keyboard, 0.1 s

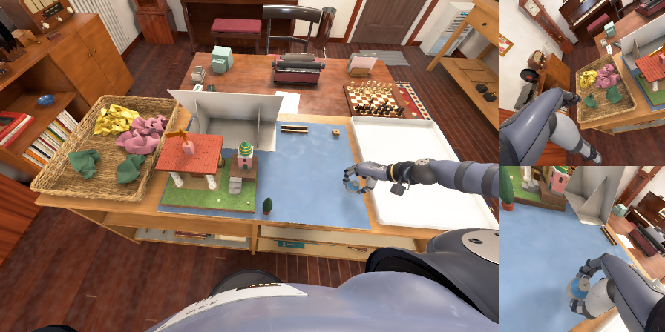R 383 646 347, -12 99 -7, -63 -2 77, 38, tips 15 19 124, 24 72 125, 6 72 125, -10 41 57, -21 40 52. L -523 248 178, 0 100 0, 20 0 -98, 96, tips 15 12 123, 21 -106 124, 4 -106 125, -13 -107 122, -28 -104 102. Base. Head -11 56. Camera 713, 0 83 56, 100 0 0

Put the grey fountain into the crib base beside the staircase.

R> a13 r7 s1 e1 x15 thumb -1 2 -1 little 0 1 -1
